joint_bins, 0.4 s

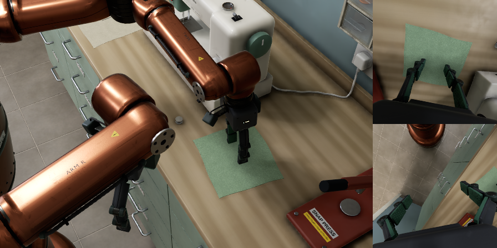R joints 107 44 -78 77 -73 95 -124, 588 -37 1061, 0 0 -100, 0 100 0, 138. L joints 90 52 -80 77 93 -84 78, 739 263 905, 4 4 -100, -56 83 1, 60. Torso joints 330. Camera 832 -505 1861, -19 63 -75, 96 27 -1

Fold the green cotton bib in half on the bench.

128 128 128 128 128 128 128 255 128 128 128 129 127 129 128 110 128
